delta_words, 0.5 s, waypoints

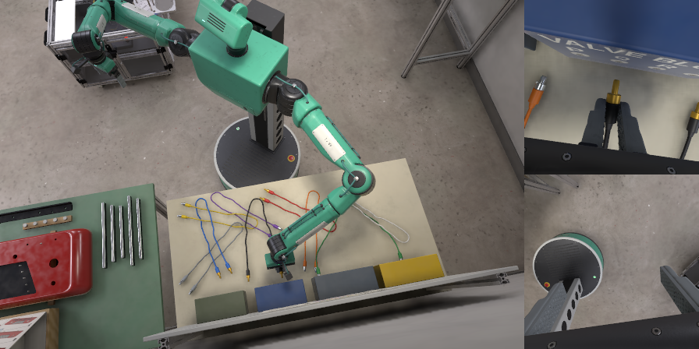R -643 1171 857, 0 100 0, -85 0 53, 110. L 35 1474 128, 5 95 -29, -98 0 -18, 15. Base. Camera 1546, -3 94 35, 100 3 0

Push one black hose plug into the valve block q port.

R away 2 L right 1 down 5 near 4 tipaway 0 close 14 B500500500
